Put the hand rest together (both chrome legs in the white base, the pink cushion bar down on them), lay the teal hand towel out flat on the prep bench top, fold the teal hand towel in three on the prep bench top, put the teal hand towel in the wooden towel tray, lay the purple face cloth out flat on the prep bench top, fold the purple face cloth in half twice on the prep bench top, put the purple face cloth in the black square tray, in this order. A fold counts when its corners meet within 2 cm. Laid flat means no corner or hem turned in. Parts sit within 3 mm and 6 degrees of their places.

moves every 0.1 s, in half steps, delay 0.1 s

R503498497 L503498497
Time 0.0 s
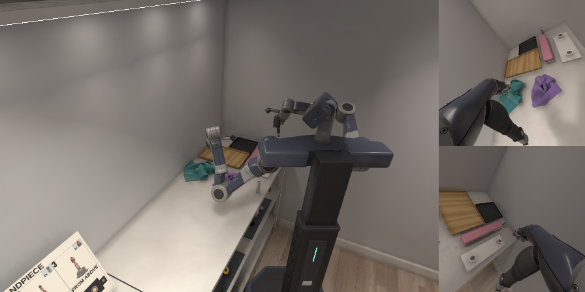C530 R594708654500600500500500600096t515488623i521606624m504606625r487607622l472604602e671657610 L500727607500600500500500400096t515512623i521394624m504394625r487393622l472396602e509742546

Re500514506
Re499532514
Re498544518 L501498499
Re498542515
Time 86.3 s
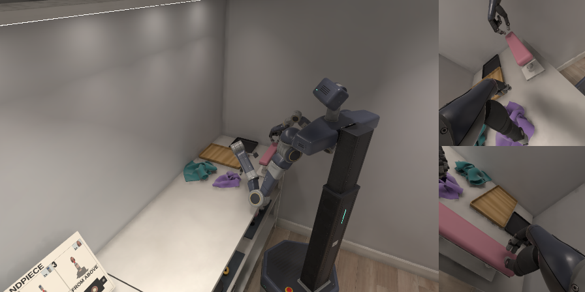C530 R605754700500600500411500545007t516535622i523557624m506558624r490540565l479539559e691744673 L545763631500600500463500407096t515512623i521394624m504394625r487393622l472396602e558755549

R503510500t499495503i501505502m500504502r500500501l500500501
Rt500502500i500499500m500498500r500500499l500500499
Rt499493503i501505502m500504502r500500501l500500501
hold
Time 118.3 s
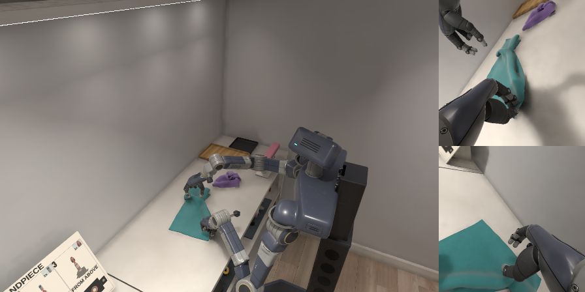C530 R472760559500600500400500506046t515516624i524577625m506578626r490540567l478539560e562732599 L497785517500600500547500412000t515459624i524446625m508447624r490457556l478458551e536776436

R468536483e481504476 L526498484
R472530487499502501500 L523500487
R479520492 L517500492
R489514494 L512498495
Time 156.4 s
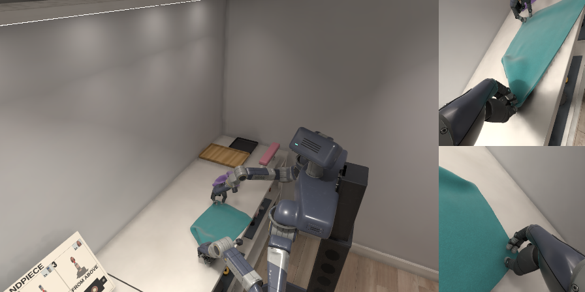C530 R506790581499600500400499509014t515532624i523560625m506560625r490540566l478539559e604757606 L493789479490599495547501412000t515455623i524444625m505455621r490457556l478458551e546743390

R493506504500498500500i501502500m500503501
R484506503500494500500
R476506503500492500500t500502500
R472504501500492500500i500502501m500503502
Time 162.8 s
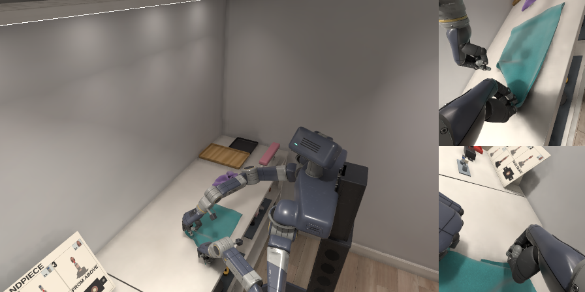C530 R471778510499600500404499472000t522544581i518546624m506544575r490540566l478539560e549737576 L493789479490599495547501412000t515455623i524444625m505455621r490457556l478458551e546743390

R525518491497484511500i500501500
R527522489494482514500
R526526490495484512500
R520530495497488508500
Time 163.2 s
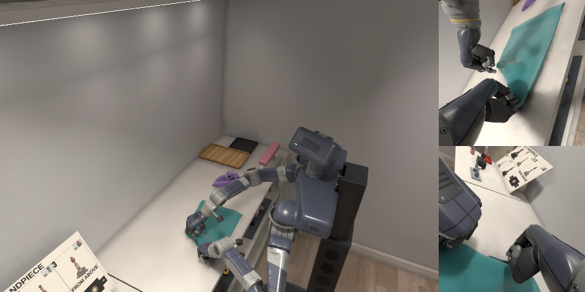C530 R475782508491600496408490463000t521544581i518546624m506544575r490540566l478538560e554743580 L493789479490599495547501412000t515455623i524444625m505455621r490457556l478458551e546743390

R514530498i499502501
R511528501
R508522500
R504514502
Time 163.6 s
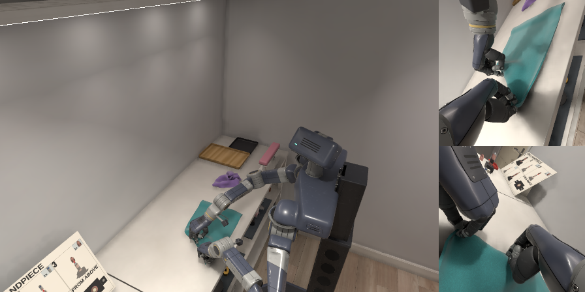C530 R478789507488599494410486458000t521544581i517547624m506544575r490540566l478538560e558748582 L493789479490599495547501412000t515455623i524444625m505455621r490457556l478458551e546743390

R503506503e498498504
hold
hold
hold
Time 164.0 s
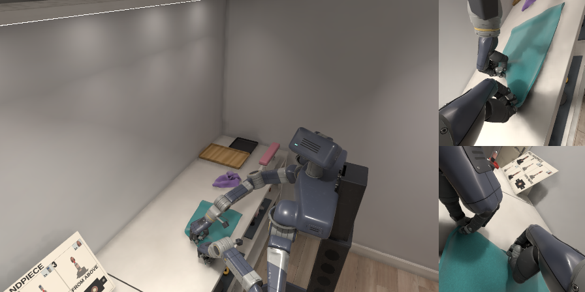C530 R478791507488599494410486458000t521544581i517548624m506544575r490540566l478538560e558749582 L493789479490599495547501412000t514455623i524444625m505455621r490457556l478458551e546743390

R499502499
R494502497500500503500
R488502492498502504500
R481502488498506504500
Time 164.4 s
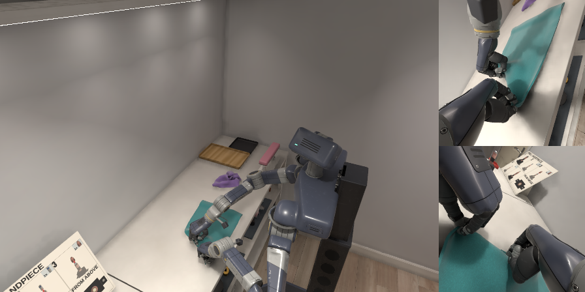C530 R477791507487599494410485458000t521544581i517547624m506544575r490540566l478538560e558749582 L493789479490599495547501412000t514455623i524444625m505455621r490457556l478458551e546743390

R475500485498508504500i500503501
R471498483498508507500
R468498483497508508500i499504501
R467498484495508507500
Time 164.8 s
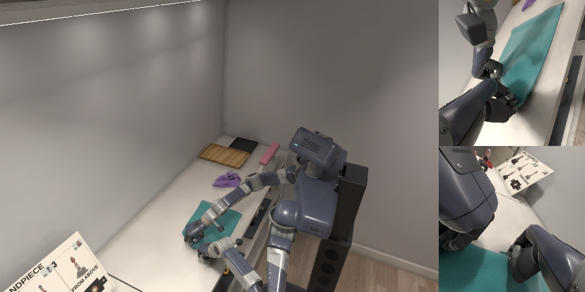C530 R471791503483598494409481463000t521544581i518547624m506544575r490540566l478538560e555749577 L493789479490599495547501412000t514455623i524444625m505455621r490457556l478458551e546743390

R468498488498508507500i499503501
R471498491498508507500i500500501
R469498496498510507500
R467500500497512508500i500501500
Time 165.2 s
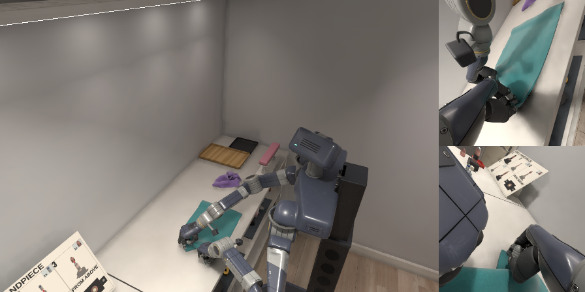C530 R463791500478597493408477470000t521544581i517549625m506544575r490540566l478538560e552748571 L493789479490599495547501412000t514455623i524444625m505455621r490457556l478458551e546743390

R467500500497510508500i500501500
R467498500498510507500i499503500e488490478
R467500503500512508500
R467502505500512508500i499504501
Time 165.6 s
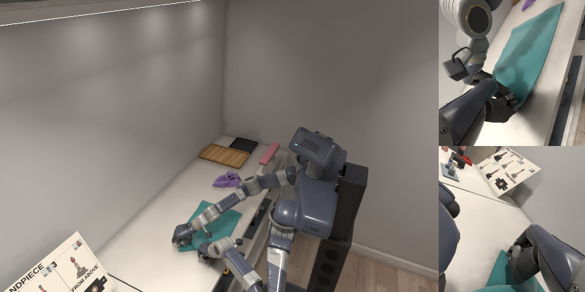C530 R455791500472596494407472478000t521544581i517546624m506544575r490540566l478538560e550747566 L493789479490599495547500412000t514455623i524444625m505455621r490457556l478458551e546743390

R470502508498512507500
R468502513498512507500
R467502511498512507500i499505501
R470500511500512506500
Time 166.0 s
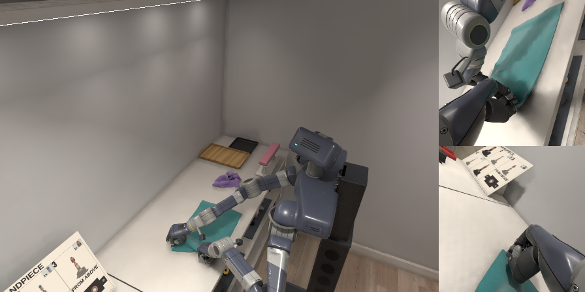C530 R447791502467594496407466487000t521544581i517546624m506544575r490540566l478538560e548747561 L493789479490599495547501412000t514455623i524444625m505455621r490457556l478458551e546743390

R473500511500510506500
R475500511500508506500i499506502
R482500510500506503500
R490500507500504503500i499506502
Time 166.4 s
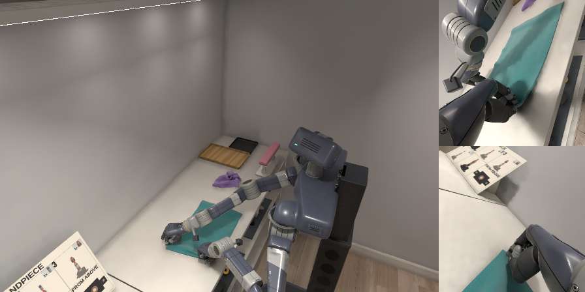C530 R441791504463593498407463493000t521544581i517548624m506544575r490540566l478538560e547745556 L493789479490599495547500412000t514455623i524444625m505455621r490457556l478458551e546743390

hold
hold
Ri499502501
hold
Ri500501500 L503498500t504476488
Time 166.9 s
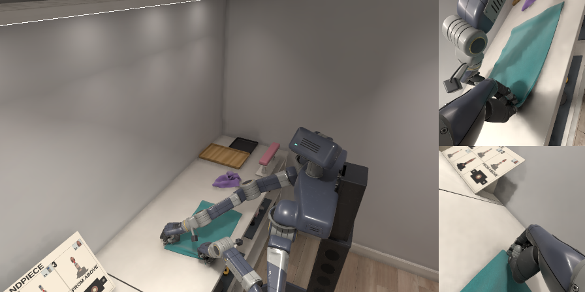C530 R440791505462593498408462494000t521544581i517550625m506544575r490540566l478538560e546745555 L493790479490599495547500412000t514455623i524444625m505455621r490457556l478458551e546743390

R501496501 L503494497500502500500t502488494i498506497m501495501r500501502l500501501
R501494501i500499500 L503490494t501513500i500488500m501482503r500501504l501501503
R501488501 L505488493t501530501i500477500m501470504r500502508l501503506
R503484500i500498499 L505486493t501536502i499476500m501475504r500501505l501502507
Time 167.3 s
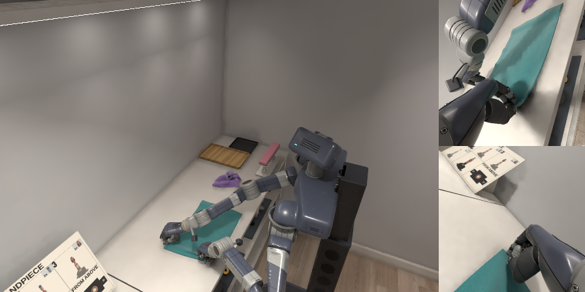C530 R440791505463593498407463494000t521544581i517550625m506544575r490540566l478538560e546745555 L493788478490599495547500412002t515458622i524438625m506445623r490458559l478459553e546742389

R504478502 L502486493t500525501i499483500m500475501
R506476503i500499500 L502488496t500510500i499494500m500486500r500500502
R508472506e496488514 L501484499t500501500m500493500l500500501
R510470508 L500478500i500502500r500500502l500500501
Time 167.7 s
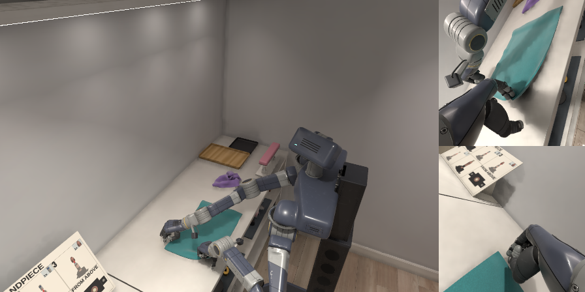C530 R440786505462593498407462495000t521544581i517549625m506544575r490540566l478538560e546744557 L493786477490599495547501412057t515489624i523417626m506417625r490459564l479461559e547740388

R509466513 L501468504
R513468518 L504464510r500501501
R518476526500494497500 L510472520500504497500i500502500r500501501
R525484537500488494500 L515482532502510496500m500501500
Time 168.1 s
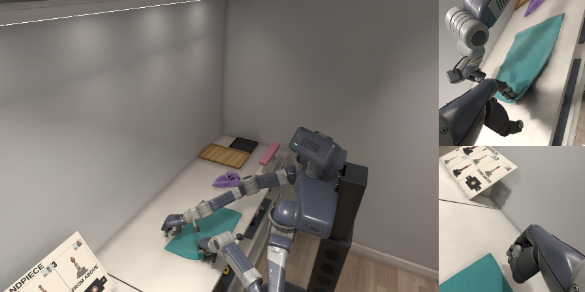C530 R442779508462593498408462494000t521544581i517548625m506544575r490540566l478538560e546742562 L493779478490599495546501411055t515488624i524418626m506417625r490460566l479461560e544737388

R535484554503480492500 L524482548502516496500
R546482569503474489500e527492584 L531478561502520493500i500501499
R547478576504472486500 L532480568502520493500i500500499
R543474577504472486500 L533484570502520493500i500499500
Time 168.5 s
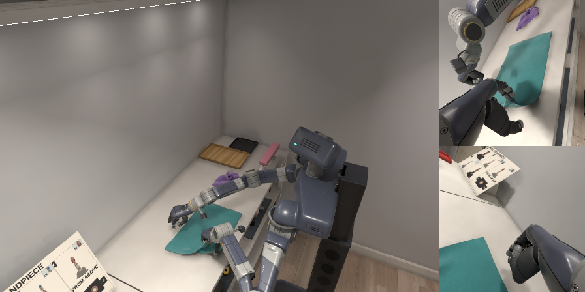C530 R451776521470595495407469479000t521544581i517548625m506544575r490540566l478538560e551743576 L498775490494600498535500406054t515488624i524420625m506418625r490460566l479461560e534737392

R540478574502472487500 L535486571503522492500
R542484573502472487500 L536486573505522493500e431496552
R540494571503472489500 L537490577502524496500
R537502571506470489500 L540496580501526499500
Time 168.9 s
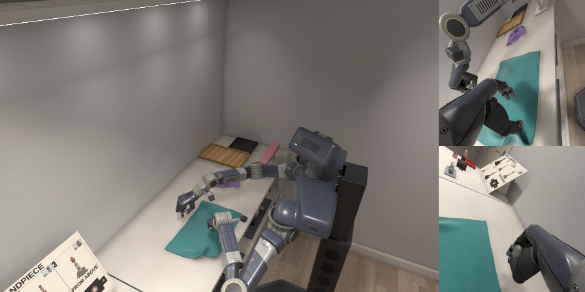C530 R460773537480598492412479459000t521544581i517548625m506544575r490540566l478538560e559740591 L506772506499600500518500402054t515488624i524419625m506418625r490460566l479461560e518736402

R537506571508470490500e525492531 L543504580501528499500
R540506569506472492500 L544508579500528500500
R542508564506472492500 L543508577501526501500
R539510561506472492500 L541510576501526501500e462500583
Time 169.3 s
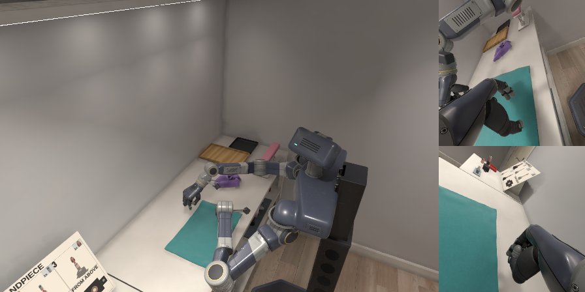C530 R468774553488599493422487439000t521544581i517548625m506544575r490540566l478538560e565739598 L515773523500600500497500400054t515488624i524419625m506418625r490460566l479461560e504736420

R539512564506474492500 L543510574501528499500
R539512567507474493500 L544510576501528499500
R538514568509472492500e506488513 L544510576501526501500e480500591
R535512563508474490500 L543510572501526501500
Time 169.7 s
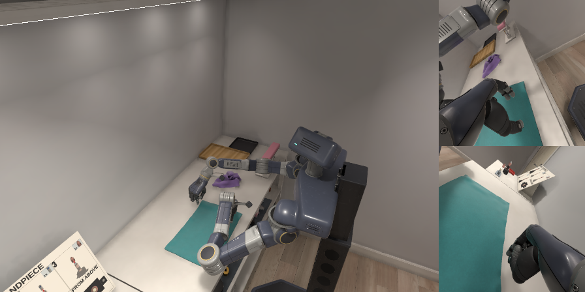C530 R477777567495600497435494424000t521544581i517548625m506544575r490540566l478538560e569739602 L524776541500600500476500403054t515488624i524419625m506418625r490460566l479461560e497737439

R529508550505480493500 L533510557503520500500
R521502535504484496500 L523508541501514499500
R512500516 L512504519
L506500503501502501500
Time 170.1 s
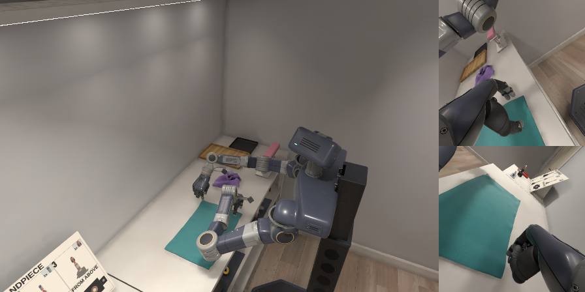C530 R483779578499600500447500415000t521544581i517548625m506544575r490540566l478538560e570737604 L531778552500600500463500407054t515488624i524419625m506418625r490460566l479461560e495737455

hold
hold
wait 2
L500500500
hold
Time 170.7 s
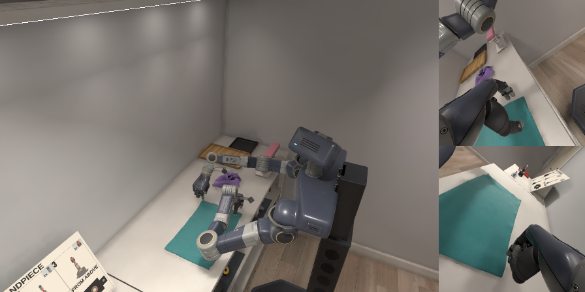C530 R483779578499600500447500415000t521544581i517548625m506544575r490540566l478538560e570737604 L531778552500600500463500407054t515488624i524419625m506418625r490460566l479461560e495737456

L500500500
hold
hold
hold
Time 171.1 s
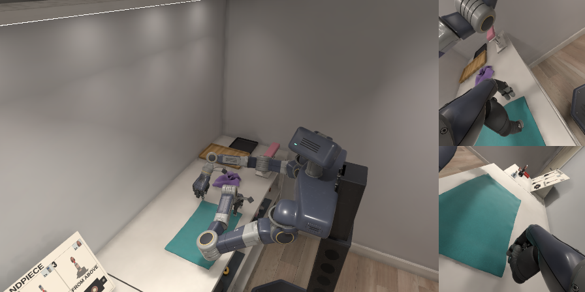C530 R483779578499600500447500415000t521544581i517548625m506544575r490540566l478538560e570737604 L530778553500600500463500407054t515488624i524419625m506418625r490460566l479461560e495737456

Rt500500502i500503501
Rt499498517i499517504m500501511
Rt496481537i500532504m499510531
Rt495458540i504545500m499539546
Rt495448524i506538497m501559537
Rt498464507i504524497m501552518l501501500
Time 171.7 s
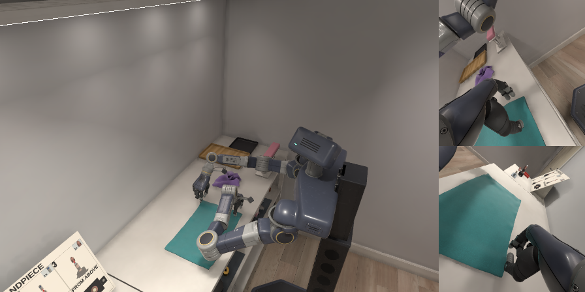C530 R483779578499600500447500415022t518528617i517576629m505554607r490540566l478538560e570737604 L530778553500600500463500407054t515488624i524419625m506418625r490460566l479461560e495737456

Rt499482499i504517496m501527503
Rt500493499m500509500
Rt500496499i502506498
hold
